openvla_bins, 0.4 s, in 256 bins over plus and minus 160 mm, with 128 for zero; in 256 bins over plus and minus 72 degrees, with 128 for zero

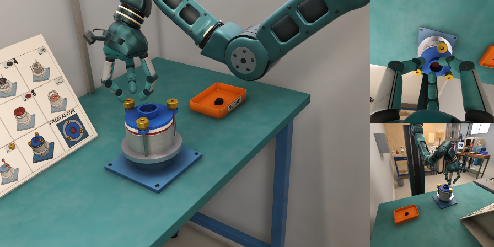R -117 -69 1001, 6 86 50, 81 -34 48, 33, tips 0 -25 152, 21 12 152, -21 12 152. Base. Camera 1494, -6 -86 -51

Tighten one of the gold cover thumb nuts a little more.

118 136 161 126 102 113 59 128 127 128 128 128 128 128 128 128 128 128 128
